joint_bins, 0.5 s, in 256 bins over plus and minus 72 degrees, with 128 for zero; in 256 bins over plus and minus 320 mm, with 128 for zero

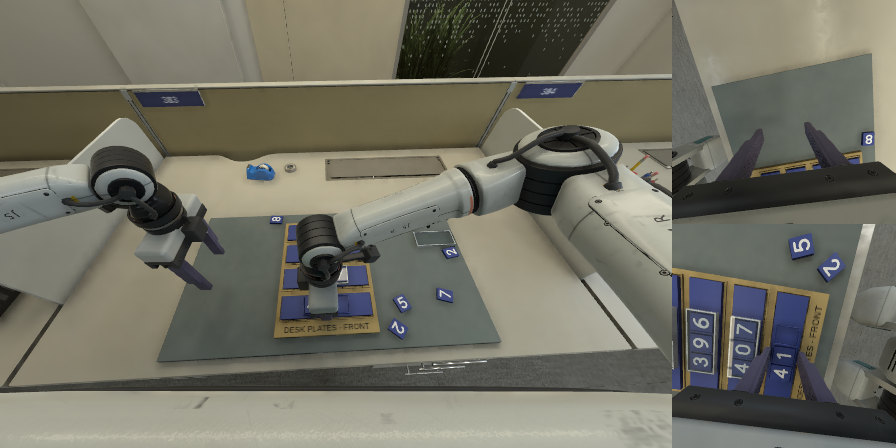R joints 85 7 -109 106 -100 73 8, 321 24 48, 0 0 -100, -100 -6 0, 49. L joints 80 66 -90 121 -98 84 -34, 377 279 118, 0 0 -100, 100 0 0, 75. Torso joints 360. Base. Head 0 52. Camera 145 0 571, 61 0 -79, 0 -100 0

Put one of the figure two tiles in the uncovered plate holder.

134 142 129 136 132 128 102 88 128 128 128 128 128 128 128 150 128 128 128 128 128 128
